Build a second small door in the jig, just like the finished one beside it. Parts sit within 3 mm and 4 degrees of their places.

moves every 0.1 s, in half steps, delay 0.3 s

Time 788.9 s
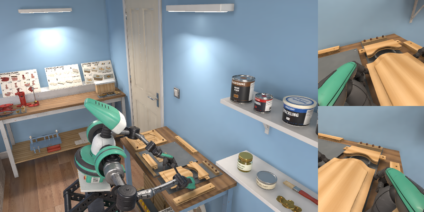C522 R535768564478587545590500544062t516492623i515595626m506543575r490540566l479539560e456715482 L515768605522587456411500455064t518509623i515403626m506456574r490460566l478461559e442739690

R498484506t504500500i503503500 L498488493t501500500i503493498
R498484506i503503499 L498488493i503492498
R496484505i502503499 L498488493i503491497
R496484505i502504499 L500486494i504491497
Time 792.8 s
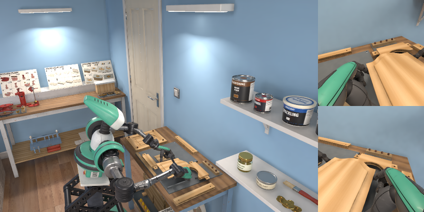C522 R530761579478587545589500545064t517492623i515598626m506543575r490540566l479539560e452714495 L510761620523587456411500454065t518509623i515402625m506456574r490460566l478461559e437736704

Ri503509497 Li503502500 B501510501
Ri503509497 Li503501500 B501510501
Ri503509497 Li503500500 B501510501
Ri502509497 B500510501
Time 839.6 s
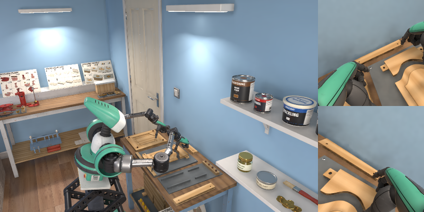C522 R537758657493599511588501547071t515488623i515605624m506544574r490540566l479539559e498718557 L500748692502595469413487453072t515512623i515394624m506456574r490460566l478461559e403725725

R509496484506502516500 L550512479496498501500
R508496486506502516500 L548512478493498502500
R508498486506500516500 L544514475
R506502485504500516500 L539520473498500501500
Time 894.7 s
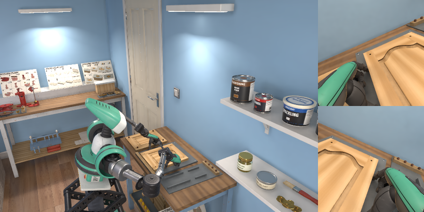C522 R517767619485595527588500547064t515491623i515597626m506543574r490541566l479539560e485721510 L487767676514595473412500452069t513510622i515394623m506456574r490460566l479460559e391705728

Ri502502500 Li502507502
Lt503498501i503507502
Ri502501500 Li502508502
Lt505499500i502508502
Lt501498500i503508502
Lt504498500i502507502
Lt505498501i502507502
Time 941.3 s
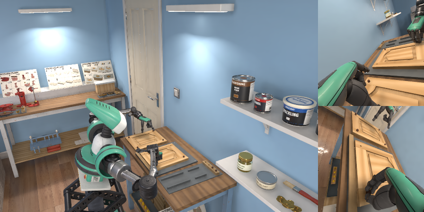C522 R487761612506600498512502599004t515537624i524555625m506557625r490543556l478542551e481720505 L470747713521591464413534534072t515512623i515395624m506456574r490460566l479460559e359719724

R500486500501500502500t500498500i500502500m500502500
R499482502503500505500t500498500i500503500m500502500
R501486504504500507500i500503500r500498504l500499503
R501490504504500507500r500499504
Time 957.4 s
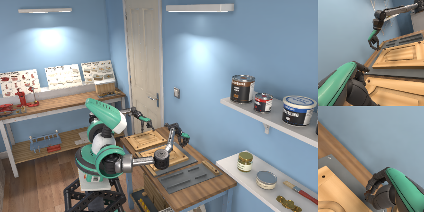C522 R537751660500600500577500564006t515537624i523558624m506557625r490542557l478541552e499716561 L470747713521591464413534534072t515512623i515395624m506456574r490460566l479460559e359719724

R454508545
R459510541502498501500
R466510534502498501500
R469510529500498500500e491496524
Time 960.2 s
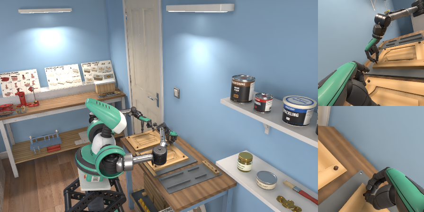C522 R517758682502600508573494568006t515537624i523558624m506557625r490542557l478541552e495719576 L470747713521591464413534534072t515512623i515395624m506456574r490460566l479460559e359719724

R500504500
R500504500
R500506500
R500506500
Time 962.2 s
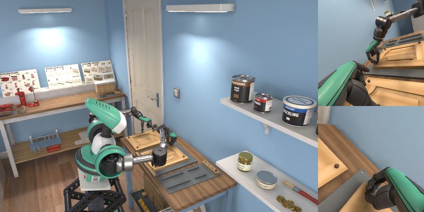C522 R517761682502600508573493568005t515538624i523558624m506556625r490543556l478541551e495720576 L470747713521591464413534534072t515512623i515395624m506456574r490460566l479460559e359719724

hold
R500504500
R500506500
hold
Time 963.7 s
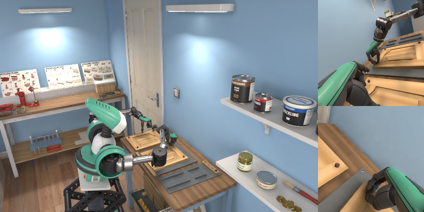C522 R517762682502600508573493568005t515537624i523558625m506556625r490543556l478541551e495721576 L470747713521591464413534534072t515512623i515395624m506456574r490460566l479460559e359719724

R503480505491500502500i500501500
R505488505491500502500t500498500m500503500r500498502l501499502
R503494503494500500500t500498500i500500501m500503500r500499504l500499503
Ri500501500
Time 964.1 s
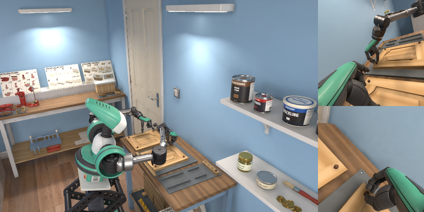C522 R517759683501600504573496568011t515534624i523561625m506559625r490543556l478541551e495719578 L470747713521591464413534534072t515512623i515395624m506456574r490460566l479460559e359719724

Ri500501500r500499506l501499505
Rl501499504
Rt500503500i500498500m500498500r500499505l501499505
Rt500505500i500497500m500496500
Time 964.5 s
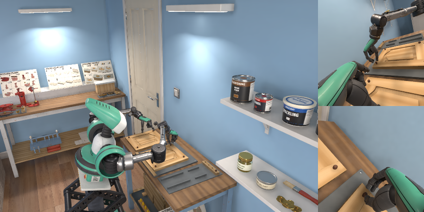C522 R518758683500600500573499569014t515532624i523561625m506562625r490542560l478540554e494718581 L470747713521591464413534534072t515512623i515395624m506456574r490460566l479460559e359719724

Ri500497500
Rt500505500i500496500m500496500
Rt500504500m500496500
Rt500504500i500496500m500496500
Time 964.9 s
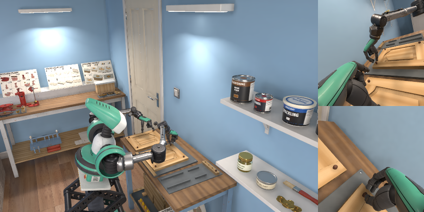C522 R518758683500600500573499569009t515535624i523559625m506559625r490540566l479539560e494718581 L470747713521591464413534534072t515512623i515395624m506456574r490460566l479460559e359719724

Rt500504500i500496500m500496500
Rt500504500i500496500m500496500
Ri500496500
Rt501505498i500499499m500498499l500500499
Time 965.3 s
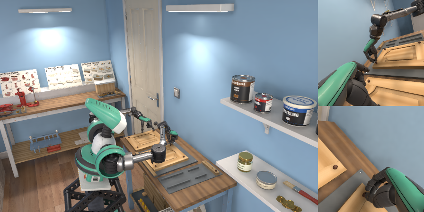C522 R518758683500600501573499569000t515540624i523555625m506554625r490540566l479539560e494718581 L470747713521591464413534534072t515512623i515395624m506456574r490460566l479460559e359719724

Rt501513495i499495498m500495497r500500497l500500498
Rt502520491i498492496m500491495l501500497
Rt502520491i498491496m499491495r500500497
Rr500500497l501501497
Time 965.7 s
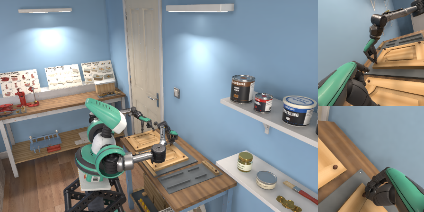C522 R518758683500600501573499569000t515543624i524552625m506552625r490540566l479539559e494718581 L470747713521591464413534534072t515512623i515395624m506456574r490460566l479460559e359719724

R498504499r500500497
R498510499r500500497l500500498
R500514500r500501497l500500498
R500516500l500500498
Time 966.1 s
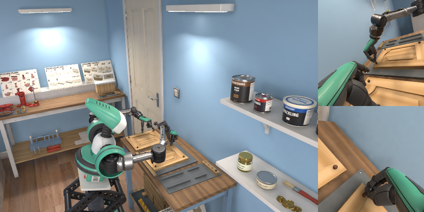C522 R518758683500600501573499568000t515546623i524552624m505551624r490540562l479539556e494718581 L470747713521591464413534534072t515512623i515395624m506456574r490460566l479460559e359719724

R502518499r500501497l500501498
R502520499t502517493l500501498
R502520499r500501498
R502522499l500501499
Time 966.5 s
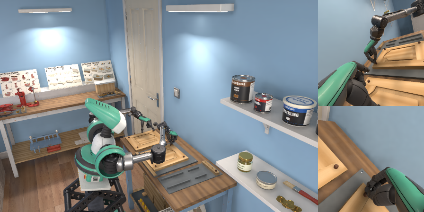C522 R517759683501600501573499569000t515547622i524552625m505551624r490541559l479540553e494719581 L470747713521591464413534534072t515512623i515395624m506456574r490460566l479460559e359719724

R504520501r500501499l500501499
Rr500501499
R502520499
R502522499
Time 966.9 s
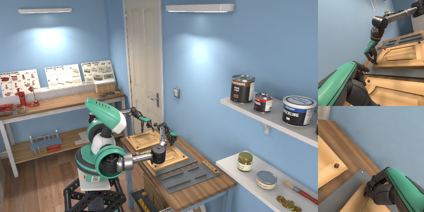C522 R517760683501600501573499569000t515548623i524552625m505551624r490542557l478541551e494719580 L470747713521591464413534534072t515512623i515395624m506456574r490460566l479460559e359719724

R504524499
hold
R504526499
hold
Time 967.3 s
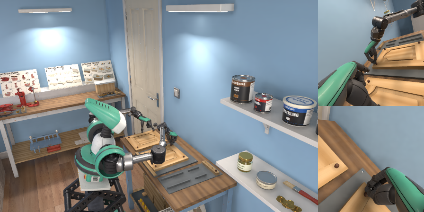C522 R517760683501600502573498569000t515548623i524553625m505551624r490543556l478542551e494719580 L470747713521591464413534535072t515512623i515395624m506456574r490460566l479460559e359719724

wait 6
R504528499
hold
hold
R504518499
R504508499
R506500502
R504490501
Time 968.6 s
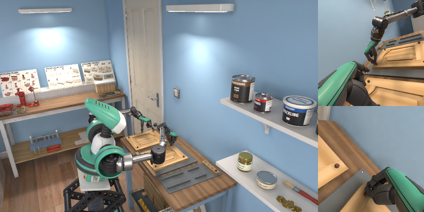C522 R517760683501600502573498569000t515549623i525553625m505551624r490543556l478542551e494720580 L470746713522591464413534535072t515512623i515395624m506456574r490460566l479460559e359719724

R502482499
R499478498
R498486499
hold
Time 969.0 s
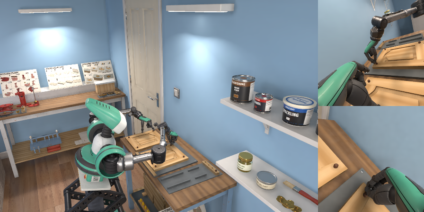C522 R518760683500600500573500568000t515548623i525553625m505550624r490543556l478542551e494719581 L470747713521591464413534534072t515512623i515395624m506456574r490460566l479460559e359719724

R500500500
hold
Rt502515493
R504498495t501508496i498495498m501497498r500499502l500499501
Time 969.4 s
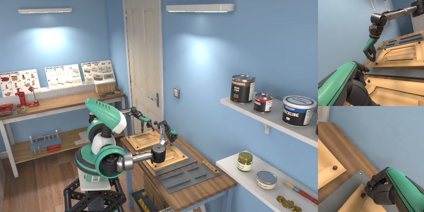C522 R518757683500600501573499568000t515548623i525553625m505550624r490543556l478542551e494718581 L470747713521591464413534534072t515512623i515395624m506456574r490460566l479460559e359719724

R510498488500502500500t500493500i499504500m501507500r500498506l501498505
R518498480t500483502i499511501m501512501
R524496474500502500500t499483501m501512501l500499504
R531494465500504500500t500487501r500500502
R537492458500504500500i500503500r500500502l500500502
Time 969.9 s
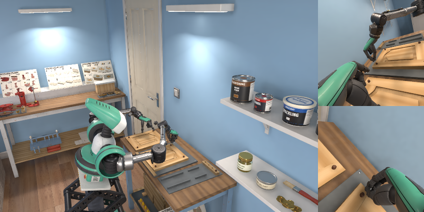C522 R519756682501600501573499568000t516547623i524554625m506552624r490541558l478540552e494718580 L470747713521591464413534534072t515512623i515395624m506456574r490460566l479460559e359719724

R543492452500506500500r500500502e513494460
R548492447500506500500r500500502l500500502
R551492444500506500500r500500502l500500502
R549492443499506502500r500500502
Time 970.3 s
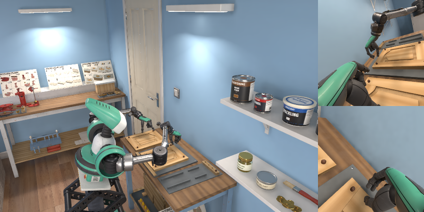C522 R525755675501600501575499566019t515530624i524564626m507564625r490541563l478539557e496718574 L470747713521591464413534534072t515512623i515395624m506456574r490460566l479460559e359719724

R549490443499506502500
R551490444500506500500e505494460
R551494444500506500500
R549498443500504500500
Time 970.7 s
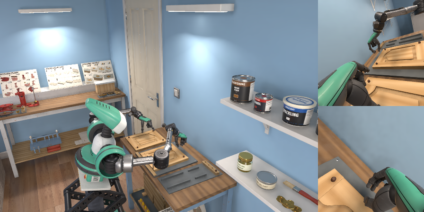C522 R535753663500600501578499563020t515529624i524564626m507564625r490541565l478539559e498718564 L470747713521591464413534534072t515512623i515395624m506456574r490460566l479460559e359719724

R549502443500504500500
R551500446500506500500
R551502446498506499500
R551502444498504499500e500496471
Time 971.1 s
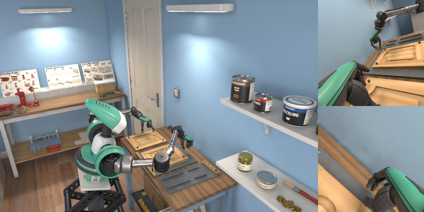C522 R546752650500600501580499560020t515529624i524564626m507564625r490541566l478539559e499718555 L470747713521591464413534534072t515512623i515395624m506456574r490460566l479460559e359719724

R552502442500506500500
R551502444
R551504444500506500500
R551504444500506500500
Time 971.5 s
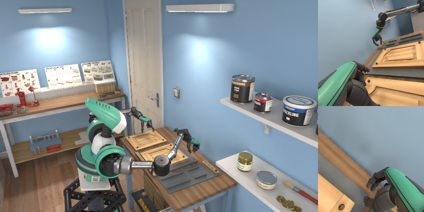C522 R556753638500600500582500557020t515529624i524564626m507564625r490541566l478539559e499718548 L470747713521591464413534534072t515512623i515395624m506456574r490460566l479460559e359719724

R549504443500506500500
R550504441
R549502443501504498500e498496485
R549500443501506498500
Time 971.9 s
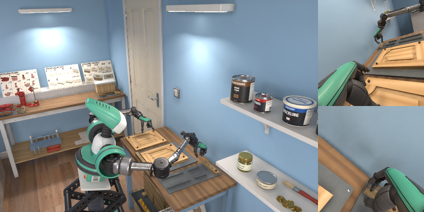C522 R567753626500600500585500553020t515529624i524564626m507564625r490541566l478539559e498719544 L470747713521591464413534534072t515512623i515395624m506456574r490460566l479460559e359719724

R549500445500506500500
R548504449500506500500
R544506456
R537510458
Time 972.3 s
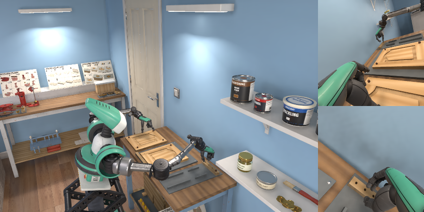C522 R576754615500600501586499551020t515529624i524564626m507564625r490541566l478539559e498718540 L470747713521591464413534534072t515512623i515395624m506456574r490460566l479460559e359718724

R528514466
R522516475500502500500
R515520485
R508520492
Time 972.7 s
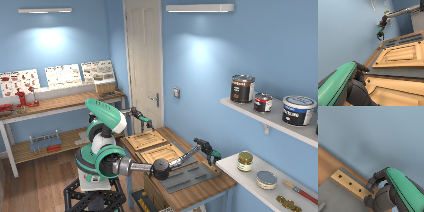C522 R586755604500600501588500548020t515529624i524564626m507564625r490541566l478539559e498719541 L470747713521591464413534534072t515512623i515395624m506456574r490460566l479460559e359718724

R503518497
R501512498
R500506500
hold
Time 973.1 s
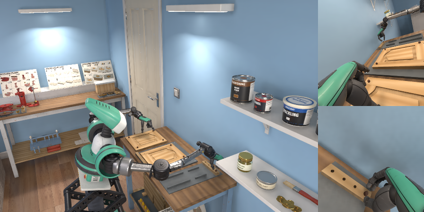C522 R590760599500600501588500547020t515529624i524564626m507564625r490541566l478539559e498720542 L470747713521591464413534534072t515512623i515395624m506456574r490460566l479460559e359719724

hold
hold
R500500500
R502504501
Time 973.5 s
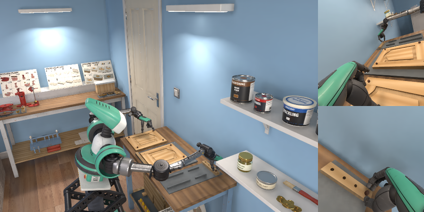C522 R591761599500600501588500547020t515529624i524564626m507564625r490541566l478539559e498721542 L470747713521591464413534534072t515512623i515395624m506456574r490460566l479460559e359718724

R502506501
R500506500
R500506500
R501506498
R500504500
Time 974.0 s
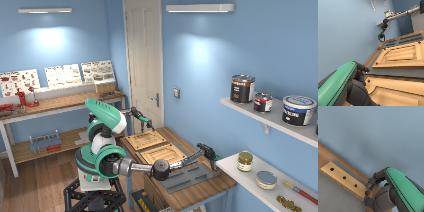C522 R591762599500600501588500547020t515529624i524564626m507564625r490541566l478539559e498721543 L470747713521591464413534534072t515512623i515395624m506456574r490460566l479460559e359718724

R500502500
R500502500
R500502500
R498504499
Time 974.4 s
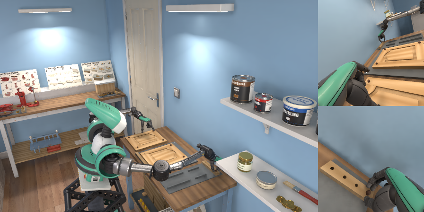C522 R591764599500600501588499547020t515529624i524564626m507564625r490541566l478539559e498722543 L470747713521591464413534534072t515512623i515395624m506456574r490460566l479460559e359718724

hold
R500500500m500501501
hold
hold
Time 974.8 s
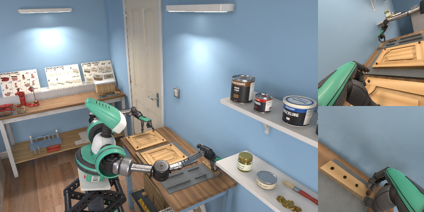C522 R591764599500600501588499547020t515529624i524565626m507564625r490541566l478539559e498722543 L470747713521591464413534534072t515512623i515395624m506456574r490460566l479460559e359718724

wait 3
R501500498t500502501i500497500m500498501
Rt500504501i500494500m500496501
Rt500504500m500495500
Rt500506500i500500499m500494500
Rt500506500m500494500
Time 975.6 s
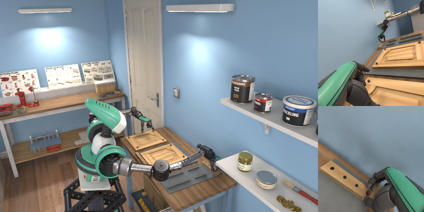C522 R591764599500600501588499547019t515529624i524564626m506563625r490541566l478539559e498722543 L470747713521591464413534534072t515512623i515395624m506456574r490460566l479460559e359718724

Rt499501500m500495500
Rt500503499i500499500m500499499
Rt500508497i499496500m499497498r500500499l501500499
R498502499t501513496i499494499m499496497r500500497l501500497
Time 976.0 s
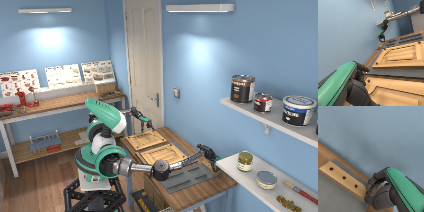C522 R591764599500600501588499547011t516534625i524562625m507557626r490541566l478539559e498722543 L470747713521591464413534534072t515512623i515395624m506456574r490460566l479460559e359718724

hold
Rt500509497i500497499m500494497r500500497
Rt499508497m500493497r500500497l500500498
Rl500500498
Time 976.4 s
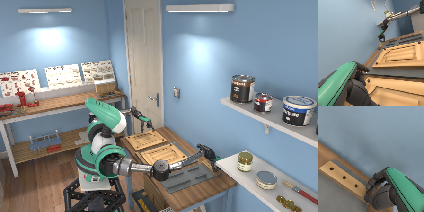C522 R591764599500600501588500547006t516536624i523559625m506557625r490541565l479539558e498722543 L470747713521591464413534534072t515512623i515395624m506456574r490460566l479460559e359718724

Rt498505499i500499500m500495498r500500497l500501498
R500498500r500500497l500501498
R500496500l500501498
R500492500r500501498l500501498
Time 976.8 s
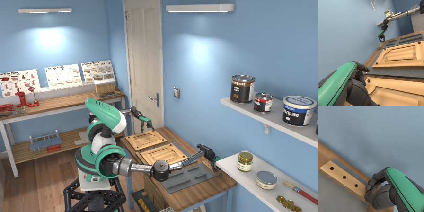C522 R591764599500600501588500547005t516537624i523558624m506557625r490541561l479539555e498722543 L470747713521591464413534534072t515512623i515395624m506456574r490460566l479460559e359718724

R500488500
R500484500
R500484500r499501499
R500482500
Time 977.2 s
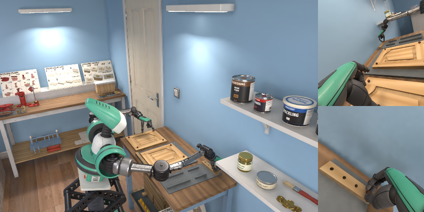C522 R591763599500600501588500547006t516537625i523558625m506557625r490541558l479541553e498722543 L470747713521591464413534534072t515512623i515395624m506456574r490460566l479460559e359719724

R500482500
R500480500
R498482499
R493488502
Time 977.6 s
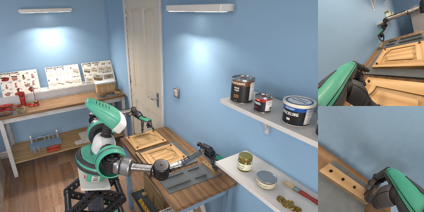C522 R591760599500600501588499547006t516537625i523558625m506557625r490542557l478541552e498721543 L470747713521591464413534534072t515512623i515395624m506456574r490460566l479460559e359718724

R486494504500498500500
R479496509500496500500
R470494512500494500500
R461492514500494500500
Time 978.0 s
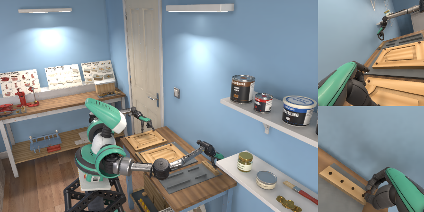C522 R590756599500600501588499547006t516537625i523558625m506557625r490542557l478541552e498719543 L470747713521591464413534534072t515512623i515395624m506456574r490460566l479460559e359718724

R453490518500492500500
R446488522500490500500
R439486524499488502500t498507497i499498499m500494497r500501499l500500499
R434486527499488502500t498509497
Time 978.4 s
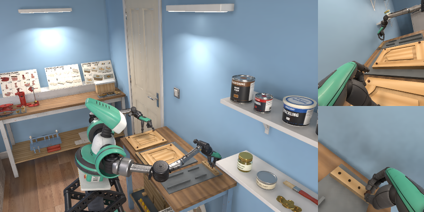C522 R584755602501600501586499551006t516537625i523558625m506557625r490542557l478541552e497720538 L470747713521591464413534534072t515512623i515395624m506456574r490460566l479460559e359718724

R430486528499488502500m500493497e492494475
R428486527499488502500
R430486528500486500500
R430492528500486500500
